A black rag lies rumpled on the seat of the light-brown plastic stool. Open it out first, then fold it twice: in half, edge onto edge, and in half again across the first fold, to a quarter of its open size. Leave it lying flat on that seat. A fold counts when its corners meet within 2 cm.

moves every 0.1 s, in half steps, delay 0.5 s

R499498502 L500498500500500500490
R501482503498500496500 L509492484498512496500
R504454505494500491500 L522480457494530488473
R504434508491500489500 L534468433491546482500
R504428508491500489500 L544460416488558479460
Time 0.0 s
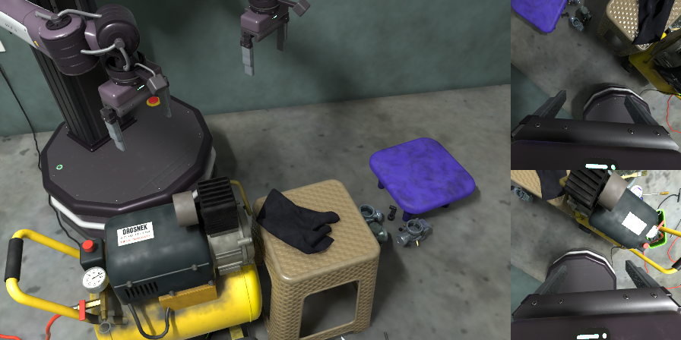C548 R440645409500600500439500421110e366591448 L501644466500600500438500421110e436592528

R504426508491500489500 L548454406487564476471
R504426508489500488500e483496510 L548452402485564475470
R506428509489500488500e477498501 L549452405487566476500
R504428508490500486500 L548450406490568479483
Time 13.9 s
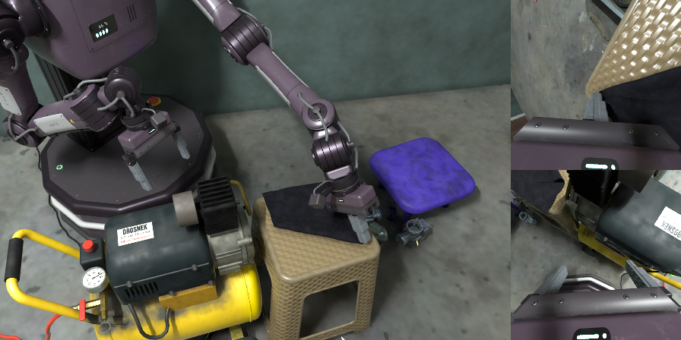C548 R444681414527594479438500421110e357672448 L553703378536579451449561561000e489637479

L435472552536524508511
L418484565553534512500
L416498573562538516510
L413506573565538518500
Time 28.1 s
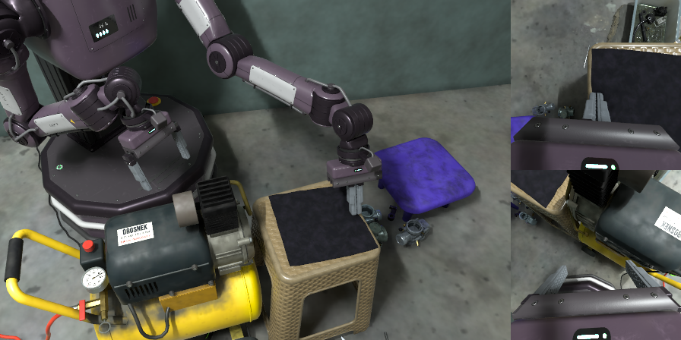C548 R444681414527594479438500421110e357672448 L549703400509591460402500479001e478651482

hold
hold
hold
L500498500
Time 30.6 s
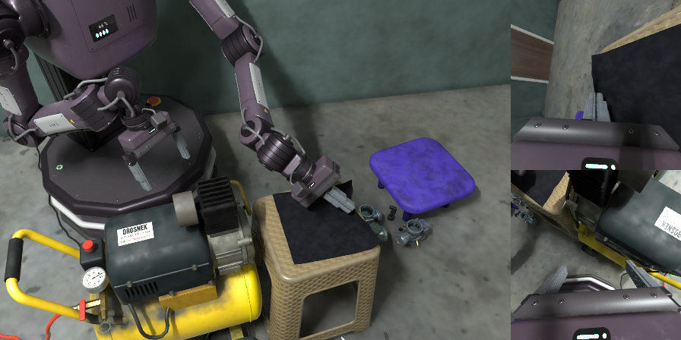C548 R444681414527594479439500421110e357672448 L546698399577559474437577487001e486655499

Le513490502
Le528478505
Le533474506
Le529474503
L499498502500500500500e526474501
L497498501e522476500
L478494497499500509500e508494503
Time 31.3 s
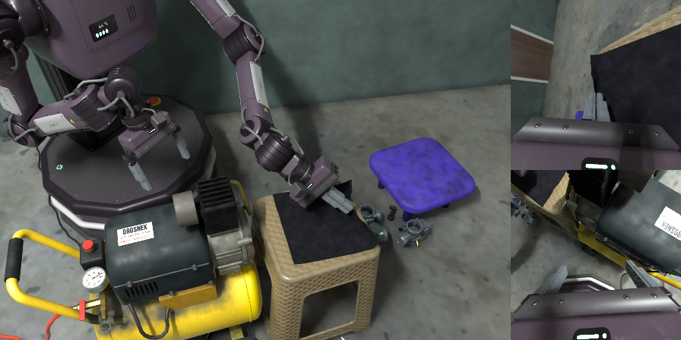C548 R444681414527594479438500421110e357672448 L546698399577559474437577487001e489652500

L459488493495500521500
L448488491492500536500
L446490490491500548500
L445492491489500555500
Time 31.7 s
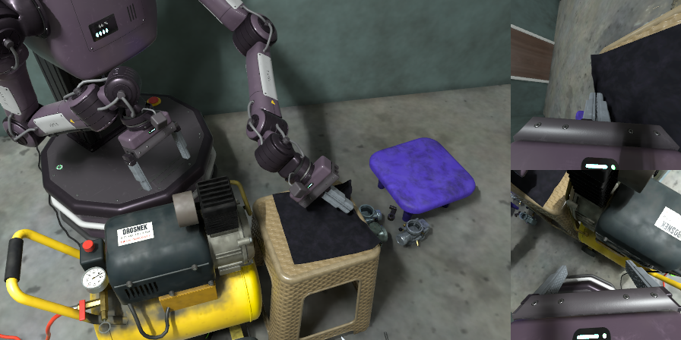C548 R444681414527594479438500421110e356672448 L546698399577558475438577487001e494648501

L447494492488500560500
L449498494489498558500
L446504494490498554500
L446508494491500545500
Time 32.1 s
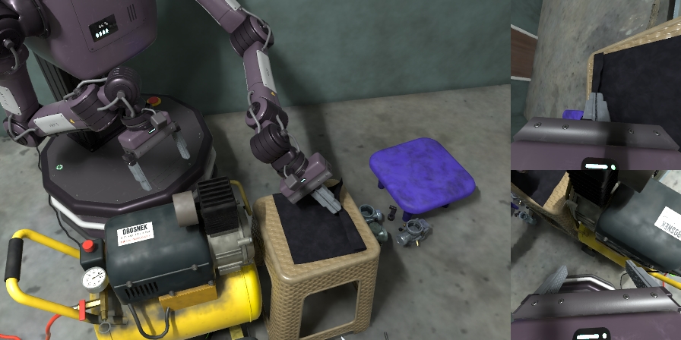C548 R444681414527594479438500421110e357672448 L537696397564571472423562484001e492651502

L447508492492500533500
L451508493496498519500e474502485
L457508492e493504503
L463508494500500500500e496506509
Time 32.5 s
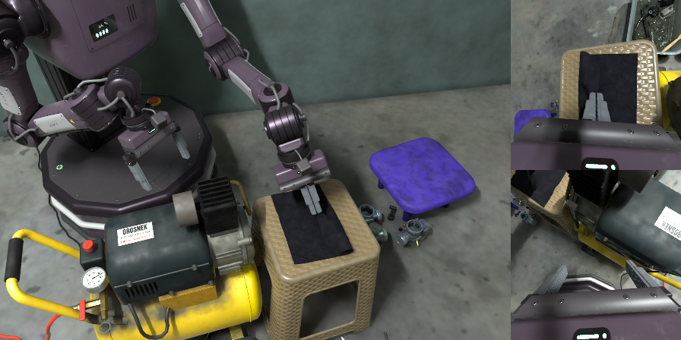C548 R444681414527594479438500421110e357672448 L525696395528589465405522480001e474661496

L467506494e497504508
L478512497e504502508
L490520500e510502507
L499516502
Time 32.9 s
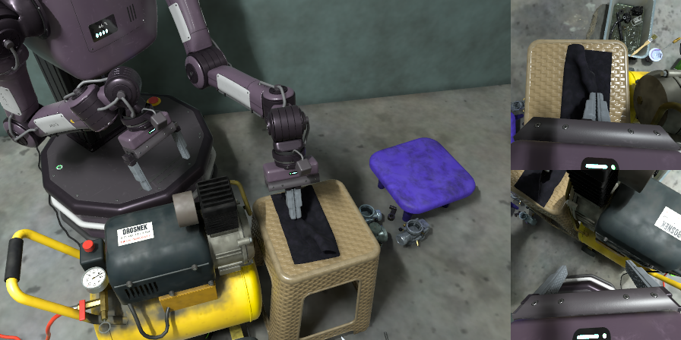C548 R444681414527594479439500421110e357672448 L513699394509592461402501479001e462663489

hold
hold
hold
hold
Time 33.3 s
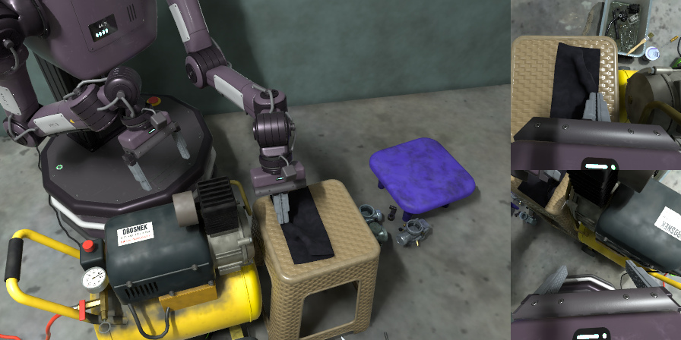C548 R444681414527594479438500421110e357672448 L508701393510591461402501479001e462664491

L500498500500500500521
hold
hold
hold
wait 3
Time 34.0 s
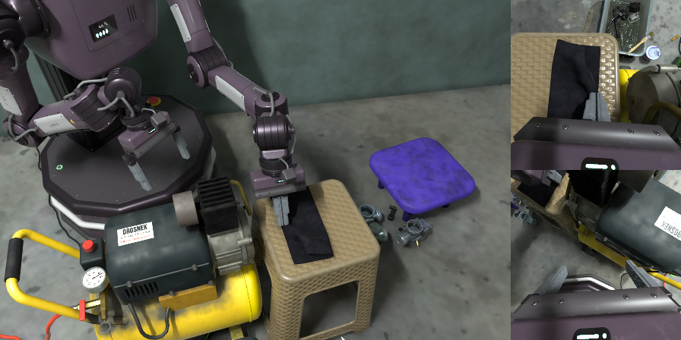C548 R444681414527594479438500421110e357672448 L508702393509591461402501479001e463664491

hold
L502496501
hold
L502492501
L506476499
L510460492500498500500
L520466470502492501500
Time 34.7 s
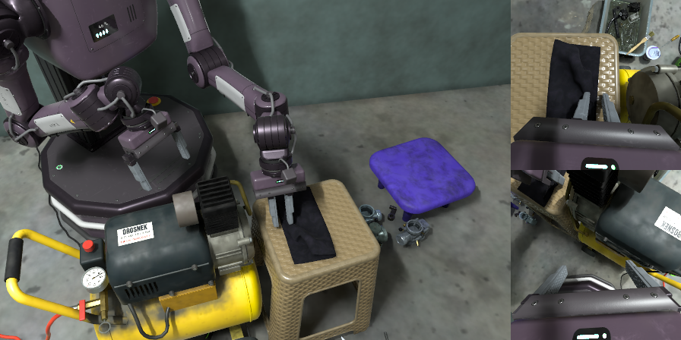C548 R444681414527594479438500421110e357672448 L508702393509591461402501479022e463664491

L532484447502484501505
L538492434502480501500
L537494436502482501500
L531496444502484501500
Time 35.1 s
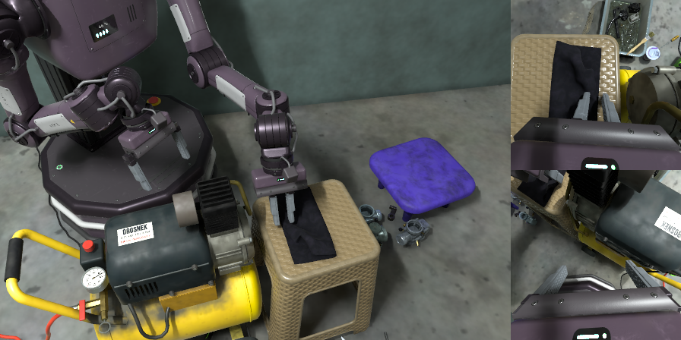C548 R444681414527594479438500421110e357672448 L510699392510591461402501479022e463663489

L524496458502486501506
L513496477
L505498493498498499497
hold
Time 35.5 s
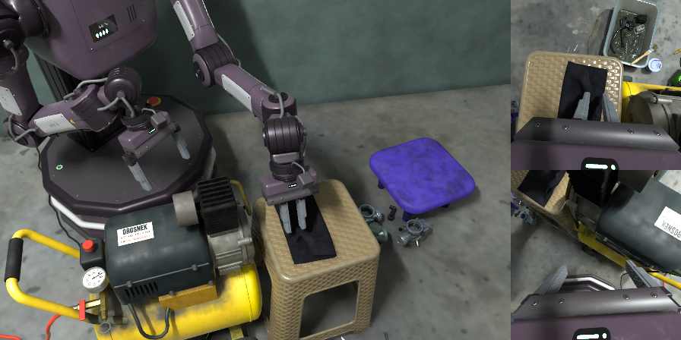C548 R444681414527594479438500421110e357672448 L517696381513592464405500467022e472651478

hold
L499498502500500500507
hold
hold
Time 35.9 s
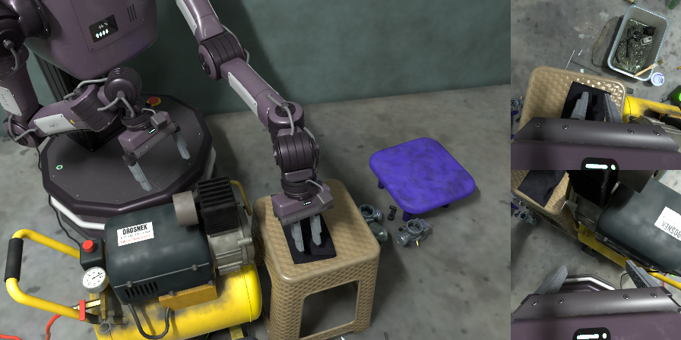C548 R444681414527594479439500421110e357672448 L521695373514593466408500460028e474644473

L506516502502500497497
L512534501502500494500
L508536503
L503524502501500498500
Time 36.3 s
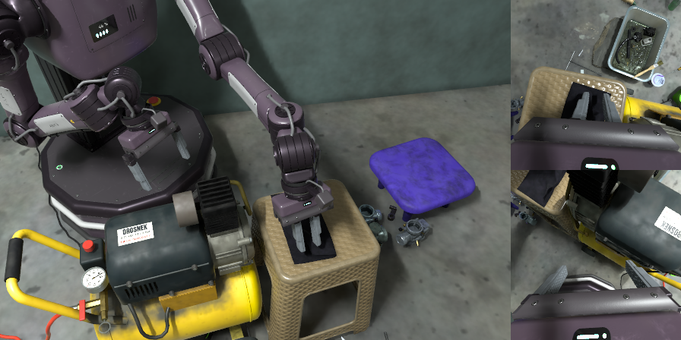C548 R444681414527594479438500421110e357672448 L521695373515593466408500460025e474644473

L501512503501500498500
hold
hold
L499498502500500500492
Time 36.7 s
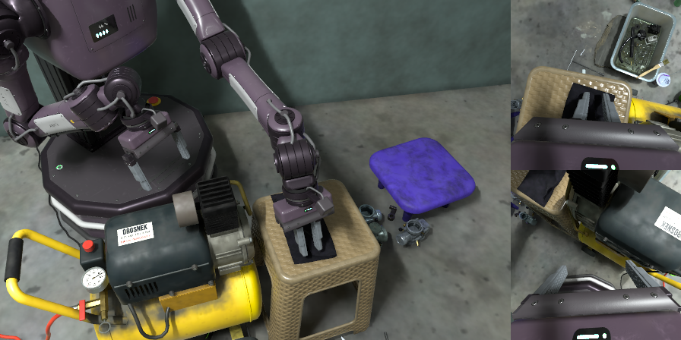C548 R444681414527594479438500421110e357672448 L522700373517593467408503460022e475643472

hold
L502500501
hold
L499498502500500500494
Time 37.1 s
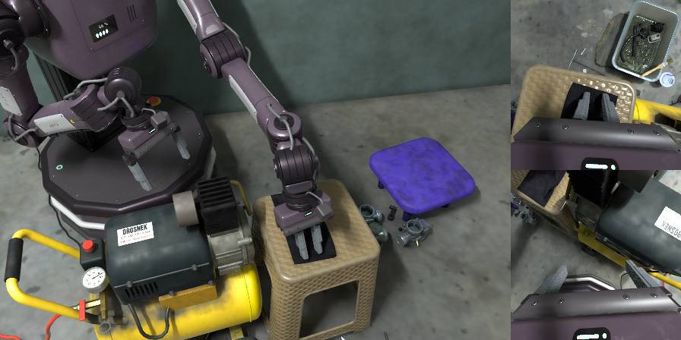C548 R444681414527594479438500421110e357672448 L523703373518593467408503460022e475643472

L501498503
L504500505500500500495
L507498505
L507500505
L508500506
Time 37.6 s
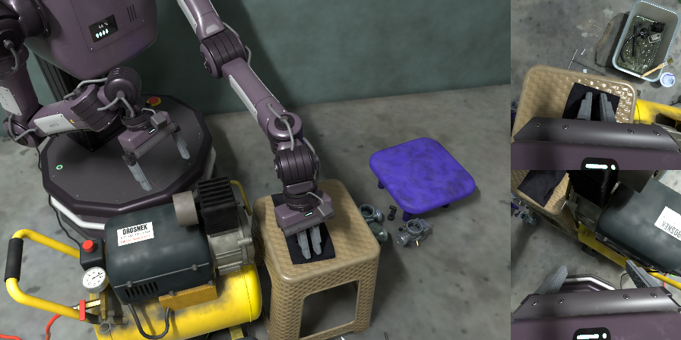C548 R444681414527594479438500421110e357672448 L523703373518593467408503460008e475642472

L508498506
hold
hold
L496488499
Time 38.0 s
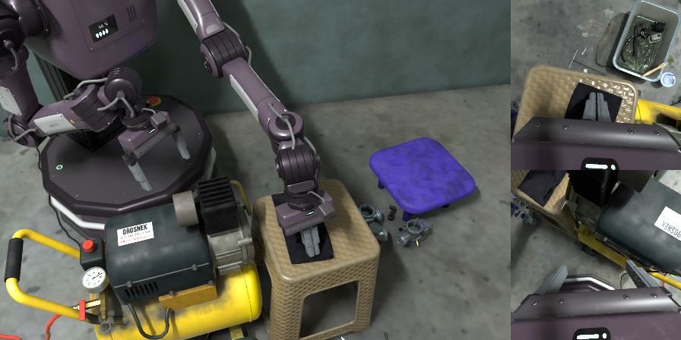C548 R444681414527594479438500421110e357672448 L524703373518593467408504460002e476642472

L493476500
L489468498
L488470496
L491480496
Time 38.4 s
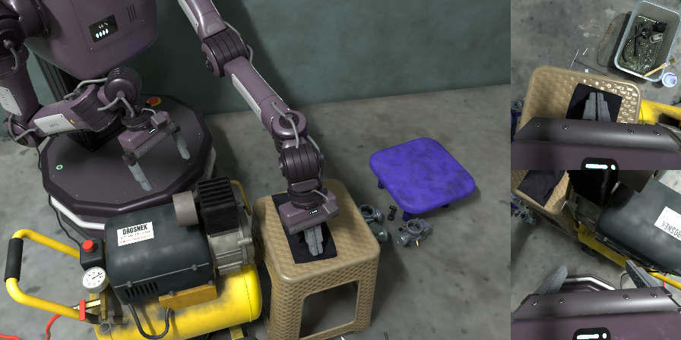C548 R444681414527594479438500421110e357672448 L525703374518593467408503460002e476642472

hold
hold
hold
hold
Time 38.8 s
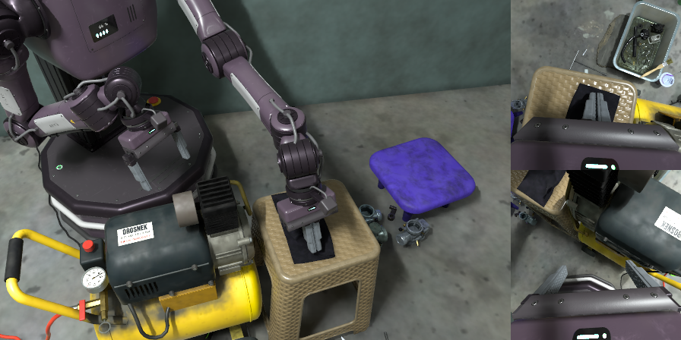C548 R444681414527594479439500421110e357672448 L524699374518593467408504460002e476643473

hold
L496494499486498517500
L492492497473498535500
L491492496469498542500
